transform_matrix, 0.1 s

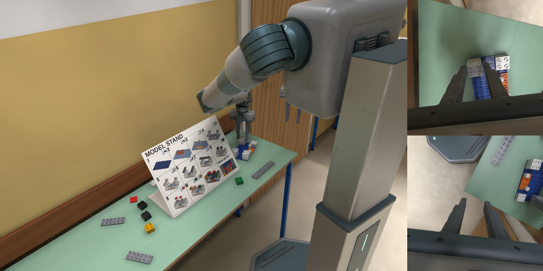R 362 -201 208, 0 0 -100, 83 56 0, 39. L 582 -65 47, 0 0 -100, -83 -56 0, 39. Base. Camera -450 701 853, 76 -39 -52, -49 -87 -8
right matrix: -0.561 0.828 0.001 0.362 0.828 0.561 0.001 -0.201 0.000 0.001 -1.000 0.208; gripper: 0.039
left matrix: 0.561 -0.828 -0.001 0.582 -0.828 -0.561 0.001 -0.065 -0.002 0.000 -1.000 0.047; gripper: 0.039
base: 0.000 0.000 0.000

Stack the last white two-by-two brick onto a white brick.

left matrix: 0.561 -0.828 0.000 0.582 -0.828 -0.561 0.002 -0.062 -0.002 -0.001 -1.000 0.072; gripper: 0.045
